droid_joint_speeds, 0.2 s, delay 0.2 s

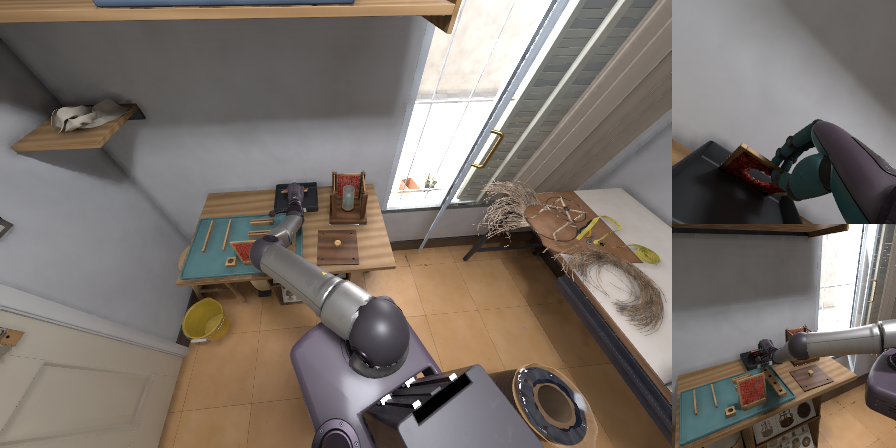R joints -24 103 -55 53 64 -32 11, 840 -76 115, 69 -29 -66, 61 -24 75, 1, tips 17 37 124, 24 53 125, 7 53 125, -10 43 56, -22 42 51. Torso joints 832. Camera 10 120 910, 54 -28 -79, -46 -89 0

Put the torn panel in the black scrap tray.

[0.00, 0.00, 0.00, 0.01, 0.00, -0.01, 0.00, 1.00, 0.000, 0.000, 0.000, 0.000, 0.000, 0.000, 0.000, 0.000, 0.000, 0.000, 0.000, 0.000, 0.000, 0.000, 0.000, 0.000]
